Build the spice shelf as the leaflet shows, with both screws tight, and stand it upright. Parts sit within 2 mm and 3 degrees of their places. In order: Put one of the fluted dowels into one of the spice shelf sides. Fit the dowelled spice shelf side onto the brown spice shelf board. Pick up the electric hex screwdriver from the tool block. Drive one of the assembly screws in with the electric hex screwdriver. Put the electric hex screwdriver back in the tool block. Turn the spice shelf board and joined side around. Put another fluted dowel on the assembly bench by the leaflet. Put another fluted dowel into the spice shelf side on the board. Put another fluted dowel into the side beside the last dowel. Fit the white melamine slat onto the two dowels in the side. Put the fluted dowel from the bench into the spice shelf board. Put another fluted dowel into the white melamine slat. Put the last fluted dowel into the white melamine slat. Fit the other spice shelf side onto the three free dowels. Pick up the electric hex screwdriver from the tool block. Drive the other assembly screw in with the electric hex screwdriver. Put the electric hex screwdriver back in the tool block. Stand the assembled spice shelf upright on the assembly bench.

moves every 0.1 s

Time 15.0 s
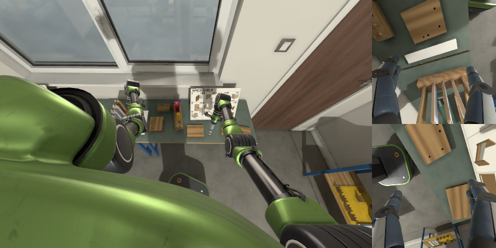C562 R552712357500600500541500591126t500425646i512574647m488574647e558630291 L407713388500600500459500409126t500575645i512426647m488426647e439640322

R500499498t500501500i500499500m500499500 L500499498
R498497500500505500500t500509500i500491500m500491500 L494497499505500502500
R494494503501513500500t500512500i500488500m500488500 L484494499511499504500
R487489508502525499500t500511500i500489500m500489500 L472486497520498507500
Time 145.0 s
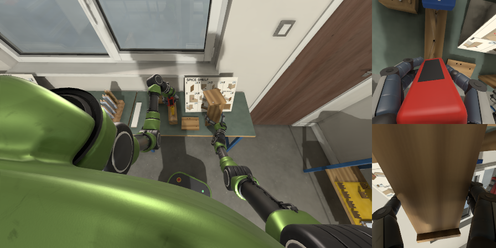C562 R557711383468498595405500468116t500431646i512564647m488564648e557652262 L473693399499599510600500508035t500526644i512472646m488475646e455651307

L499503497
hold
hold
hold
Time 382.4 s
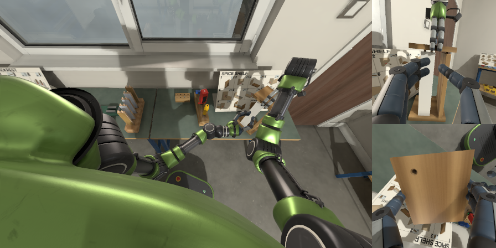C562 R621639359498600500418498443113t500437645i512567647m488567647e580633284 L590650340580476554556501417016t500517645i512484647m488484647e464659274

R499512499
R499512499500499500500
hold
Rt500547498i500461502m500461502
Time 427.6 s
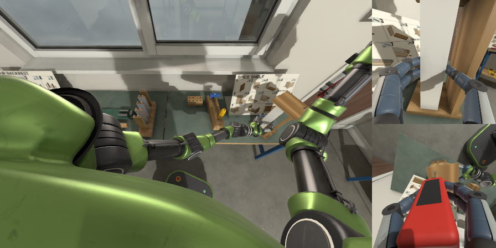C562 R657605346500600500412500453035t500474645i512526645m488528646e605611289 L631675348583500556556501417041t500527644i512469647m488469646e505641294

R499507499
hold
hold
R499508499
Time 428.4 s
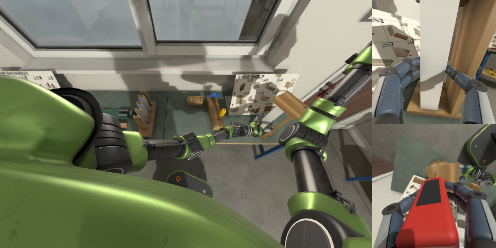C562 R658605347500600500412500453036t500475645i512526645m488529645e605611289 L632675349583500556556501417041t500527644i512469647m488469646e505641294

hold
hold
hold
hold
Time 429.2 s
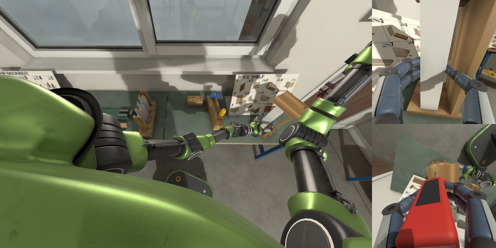C562 R657606347500600500412500452036t500474645i512525645m488529645e605611289 L631675349583500556556501417041t500527644i512469647m488469646e505641294

hold
hold
hold
hold
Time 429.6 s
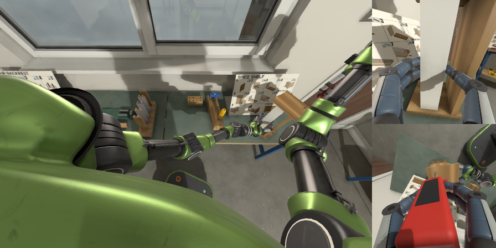C562 R657606347500600500412500452036t500474645i512525645m488529645e605611289 L631675348583500556556501417041t500528644i512469647m488469646e505641294

hold
hold
hold
hold
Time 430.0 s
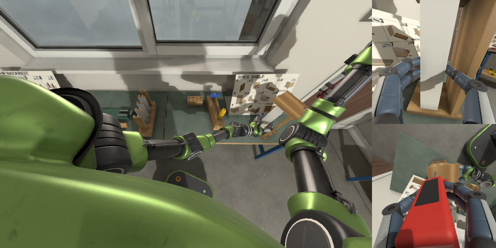C562 R657606346500600500412500452036t500475645i512525645m488529645e605611289 L631675348583500556556501417041t500527644i512469647m488469646e505641294

hold
hold
hold
hold
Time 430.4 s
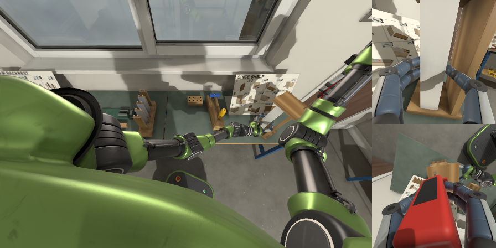C562 R657606346500600500412500453035t500475644i512526646m488529645e605611289 L631675348583500556556501417041t500528644i512469647m488469646e505641294

hold
hold
hold
hold
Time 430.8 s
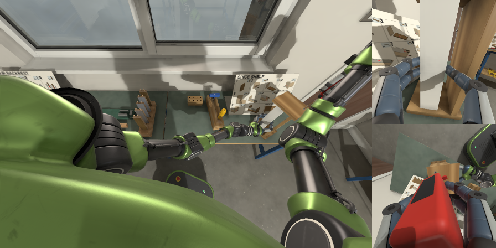C562 R657606346500600500412500453031t500476644i512527646m488521644e605611289 L631675348583500556556501417041t500528644i512469647m488469646e505641294

Ri500467487m500474489
hold
hold
hold
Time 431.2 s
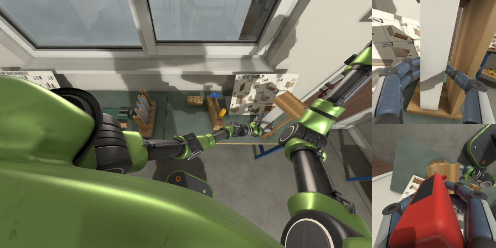C562 R657606346500600500412500452031t500476644i512528646m488521644e605611289 L631675348583500556556501417041t500527644i512469647m488469646e505641294

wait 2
R499503499
R499500499
R499496499m500476490
R499493499
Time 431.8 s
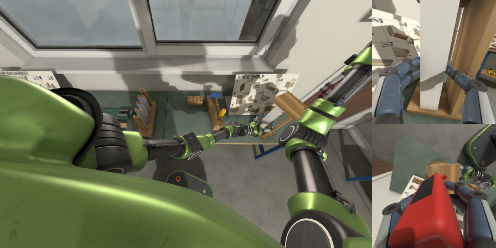C562 R657606346500600499412500452031t500476644i512528646m488520644e605611289 L631675348583500555555501417041t500527644i512469647m488469646e504641294

R499489499
R499487499
R498484499
R498480499 L497499498
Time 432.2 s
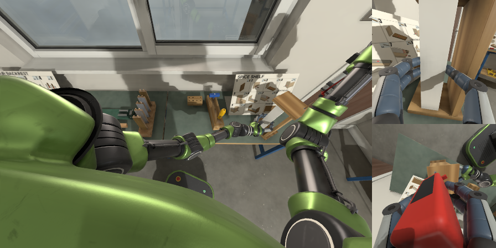C562 R657605346499600499412499453031t500476644i512528646m488520644e604610289 L631675348584500555555500416041t500528644i512469647m488470646e504641293

R498475499t500534483i500466486
R498470499t500536481i500467487m500476491
R498472499
R498482500
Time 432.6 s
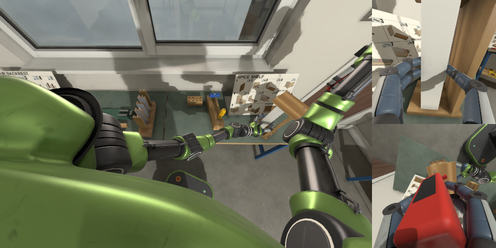C562 R657598346500600500411500455031t500477644i512528647m488520644e606606291 L631675348583500556556501417041t500529645i512471646m488471646e504641293

R498489500500501500500
hold
hold
R498497499
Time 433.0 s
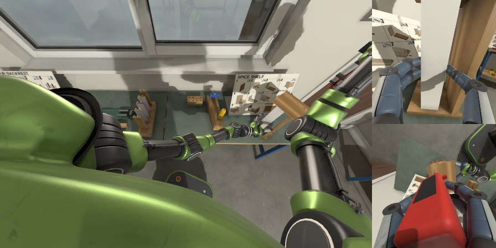C562 R657595346500600500410500456030t500477644i512528647m488520645e606604292 L631675348582500557557501418041t500529645i512471646m488471646e504641293

hold
R497497500
R488496505501504500500
R475494512503509499500
R457494522504514499500
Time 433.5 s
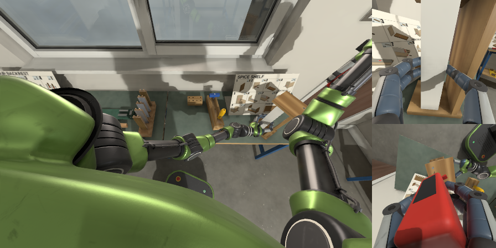C562 R653595349500600502408501461030t500477644i512528647m488520645e605604293 L631675348582500557557501418041t500529645i512471646m488471646e504641293

R443496531505517499500
R434501536504516498500
R430506537503513498500
R427515537501508497500
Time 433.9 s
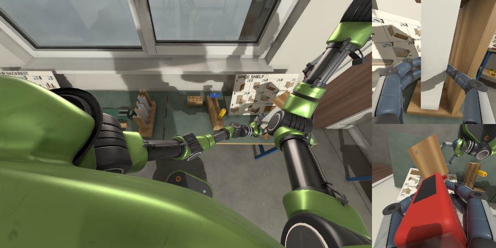C562 R634596360503600507403504477030t500477644i512528647m488520645e593605300 L631675348582500557557501418041t500529645i512471646m488471646e504641293

R425523536500504497500
R425533534498501497500
R427539532497500497500
R430545528497500498500
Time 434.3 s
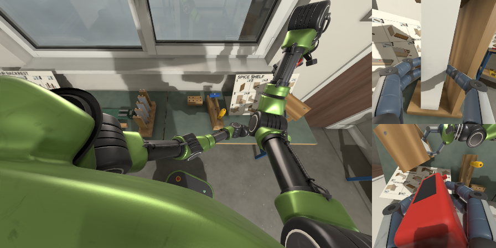C562 R611607371506600504403507479030t500477644i512528647m488520645e577610303 L631675348582500557557501418041t500529645i512471646m488471646e504641293

R432548526498501499500
R435551523498503500500
R438552522498505501500
R438554522499508502500
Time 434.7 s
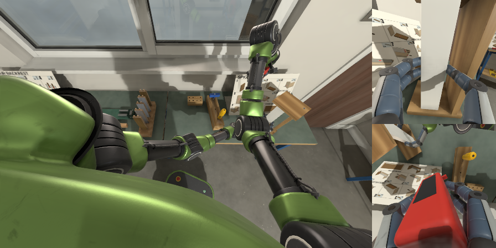C562 R591623379506600502402506482030t500477644i512528647m488520645e564614303 L631675348582500557557501418041t500529645i512471646m488471646e504641293

R438555522500511503500
R438556522500513504500
R441554521500514504500
R449547517501512504500
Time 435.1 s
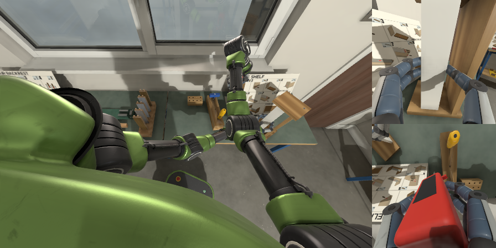C562 R572642387503600501400503496030t500477644i512528647m488520645e555614303 L631675348582500557557501418041t500529645i512471646m488471645e504641293

R457538511501510503500
R465531501t500534482m500476489
R470526492
R475524487500502501500
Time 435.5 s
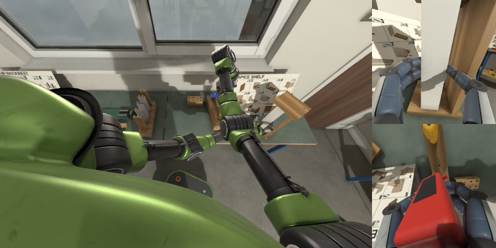C562 R561652388501600501400501502030t500477644i512528647m488520645e549613303 L631675348582500557557501418041t500529645i512471646m488471645e504641293

R479520485
R485513489
hold
hold
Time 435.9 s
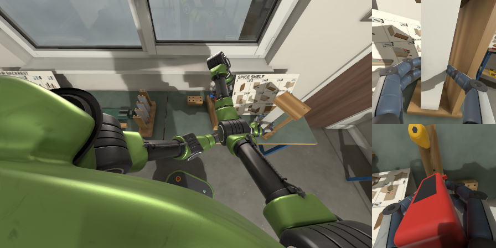C562 R557657385500600501400500504030t500477644i512528647m488520645e547618300 L631675348582500557557501418041t500529645i512471646m488471645e504641293

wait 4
R500498498
hold
hold
hold
R500504498
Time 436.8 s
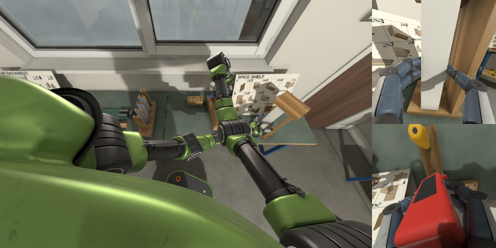C562 R557657385500600501400500503030t500477644i512528647m488520645e547618300 L631675348582500557557501418041t500529645i512471646m488471645e504641293

R500509498501500499500
R500512498
R500512499
R499511499
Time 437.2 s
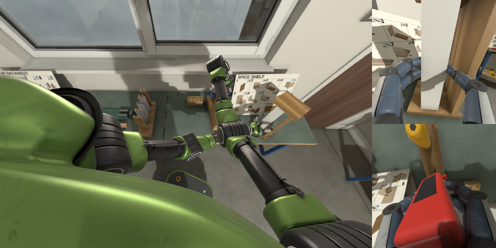C562 R557661385501600502400501503030t500477644i512528647m488520645e547620299 L631675348582500557557501418041t500529645i512471646m488471645e504641293

R499510499
hold
hold
hold
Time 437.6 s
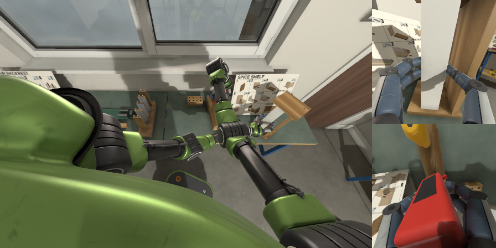C562 R557664385501600502400501503030t500477644i512528647m488520645e547620299 L631675348582500557557501418041t500529645i512471646m488471645e504641293

hold
R499508498
R499518498
R499526498
R499528499
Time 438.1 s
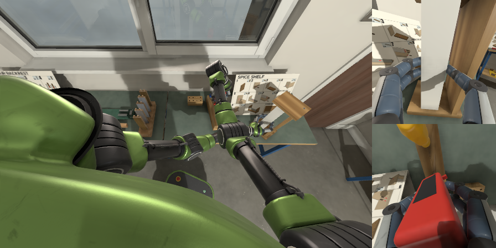C562 R557669385501600502400501503030t500477644i512528647m488520645e547621298 L631675348582500557557501418041t500529645i512471646m488471645e504641293

R500524499
R500519499
R500511499
hold
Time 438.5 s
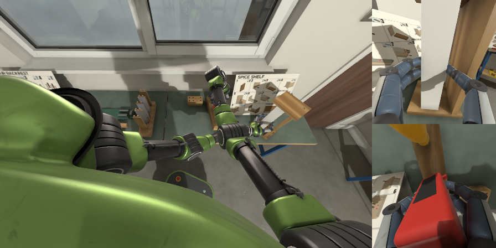C562 R557676385501600502400501503030t500477644i512528647m488520645e547621298 L631675348582500557557501418041t500529645i512471646m488471645e504641293

hold
hold
Lt500463485
hold
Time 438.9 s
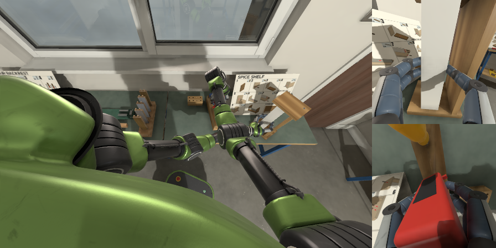C562 R557676385501600502400500504030t500477644i512528647m488520645e548621298 L631675348582500557557501418041t500529645i512471646m488471645e505641293

R499499499t500526488i500474491m500481492
Rt500509497i500491498m500493498
Rt500499500i500501500m500501500
Rt500498500i500502500m500502500
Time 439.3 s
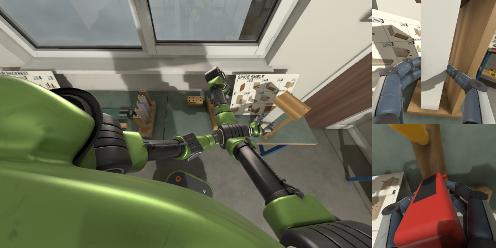C562 R557677385501600502400501504034t500475644i512530647m488521645e547621298 L631675348582500557557501418041t500529645i512471646m488471645e504641293

Rt500497500i500503500m500503500
Rt500497500i500503500m500504500
Rt500487501i500511500m500517501
Rt500479501i500520499m500529501
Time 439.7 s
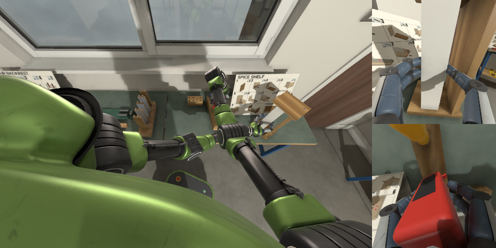C562 R557676385501600502400501503049t500468645i512537647m488530646e547621298 L631675348582500557557501418041t500529645i512471646m488471645e505641293

Rt500481501i500515499m500523501
Ri500508500m500513501
Rt500495500m500503500
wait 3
R500497498
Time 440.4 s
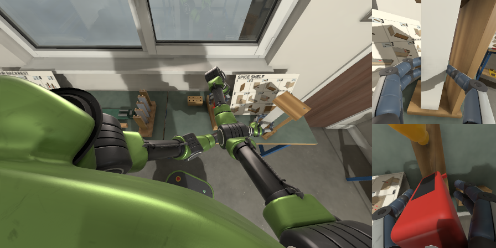C562 R557676385501600502400501503079t500452645i512548647m488547647e547621298 L631675348582500557557501418041t500529645i512471646m488471645e504641293

R499486498
R499473499
R499458499
R499447500
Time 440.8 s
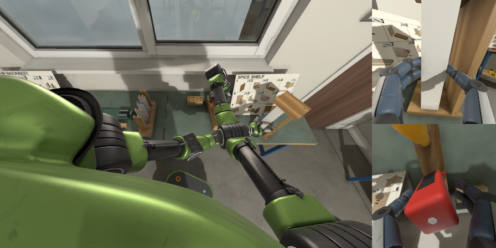C562 R557670385501600502400501503079t500452645i512548647m488547647e547621298 L631675348582500557557501418041t500529645i512471646m488471645e504641293

R500443499
R501444498
R505454496501500499500
R511464493502501498500
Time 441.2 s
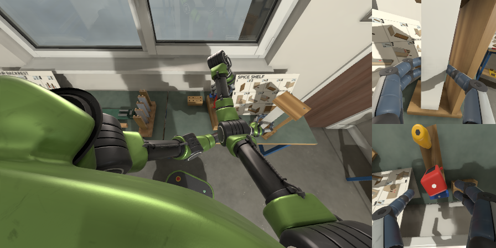C562 R558653385501600503400501503079t500452645i512548647m488547647e547618300 L631675348582500557557501418041t500529645i512471646m488471645e505641293

R521475487504502496500
R531482480507503494500
R541488467511504493500
R549492453514505491500
